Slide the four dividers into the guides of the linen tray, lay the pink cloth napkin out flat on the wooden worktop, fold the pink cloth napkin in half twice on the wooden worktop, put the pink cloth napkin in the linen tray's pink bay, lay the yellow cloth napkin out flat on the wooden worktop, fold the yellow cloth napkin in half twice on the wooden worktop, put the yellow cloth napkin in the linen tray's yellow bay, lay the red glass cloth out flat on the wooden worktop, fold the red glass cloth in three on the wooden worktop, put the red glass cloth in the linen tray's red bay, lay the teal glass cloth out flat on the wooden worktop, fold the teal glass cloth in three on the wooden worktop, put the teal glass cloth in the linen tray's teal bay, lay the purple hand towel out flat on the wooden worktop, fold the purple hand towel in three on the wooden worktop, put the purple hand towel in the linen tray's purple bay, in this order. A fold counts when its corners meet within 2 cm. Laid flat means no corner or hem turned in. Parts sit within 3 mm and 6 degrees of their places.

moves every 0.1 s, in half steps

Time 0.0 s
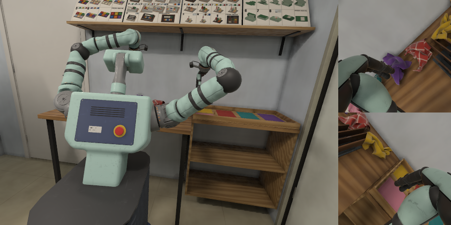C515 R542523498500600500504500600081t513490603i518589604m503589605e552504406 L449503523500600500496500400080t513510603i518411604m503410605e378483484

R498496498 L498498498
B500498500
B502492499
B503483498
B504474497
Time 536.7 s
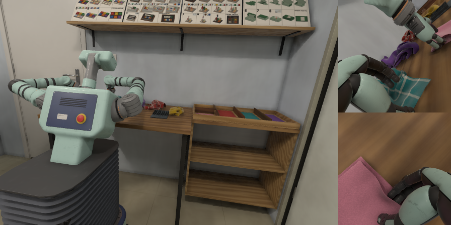C515 R398577567570571490430571510027t513520604i518559605m503559605e446526534 L341564583539590517417543464044t513489604i518433605m504433605e266537507

R494500499
R492500497
R492500497
R492500499
R496500498
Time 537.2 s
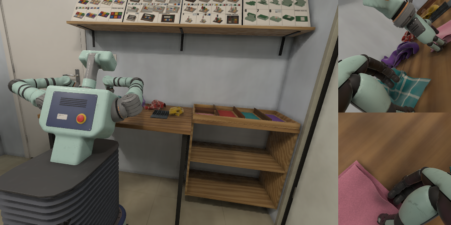C515 R395578568570571490430571510027t513520604i518559605m503559605e444527534 L341564583539590517417543464044t513489604i518433605m504433605e266537507

R500500498
hold
hold
R502498498500500502500
R504498498501500506500
R506496499501500508500m500502501
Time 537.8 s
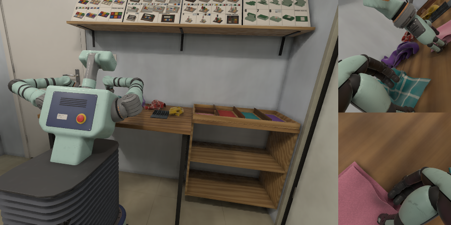C515 R395578568568572490428569510026t513520604i518559605m503558605e445528534 L341564583539590517417543464044t513489604i518433605m504433605e266537507

R508496499503500512500
R508496499504500514500
R508496499501498512500
R508496499501500508500m500500499
R508496497500500504500
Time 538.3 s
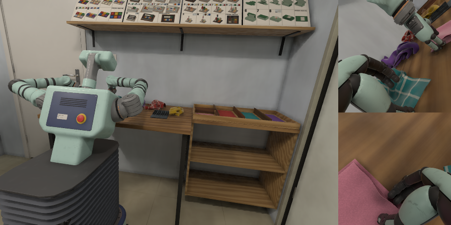C515 R396578568561579492422562511027t513520604i518559605m503559606e452529535 L341564583539590517417543464044t513489604i518433605m504433605e266537507

R510498497500500502500
R510498497
R509498495
R507496495
R506496497
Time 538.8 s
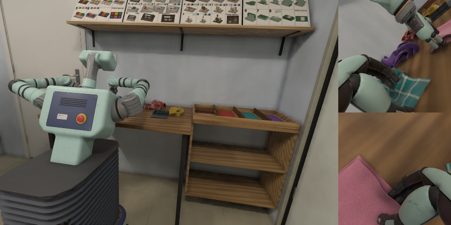C515 R398579568560579492421561511027t513520604i518559605m503559605e454529535 L341564583539590517417543464044t513489604i518433605m504433605e266537507

R506496497
hold
hold
hold
R504496498
R506496497
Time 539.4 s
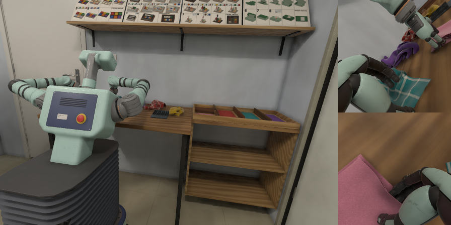C515 R399578568560579492421561511027t513520604i518559605m503559605e455529535 L341564583539590517417543464044t513489604i518433605m504433605e266537507

R507496495
R509496493
R509496495498500502500
R510496497
R508496497
